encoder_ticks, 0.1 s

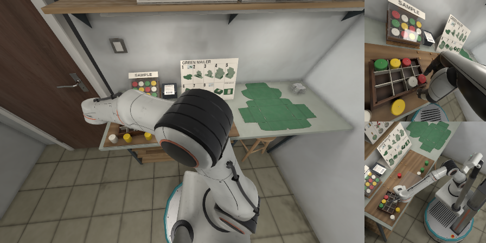R joints -70 24 96 -63 80 90, 381 496 107, 1 2 -100, 92 -40 0, 34, tips 21 28 176, 22 104 178, 9 62 106, -14 57 94, -30 56 85. Torso joints 480. Camera 13 172 697, 58 10 -81, 18 -98 0
1249,2321,3137,1329,2962,3071,34,21,28,176,22,104,178,9,62,106,-14,57,94,-30,56,85,480

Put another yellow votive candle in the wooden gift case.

1232,2282,3200,1330,3003,3116,34,21,28,176,22,104,178,9,62,105,-14,57,93,-30,56,85,480
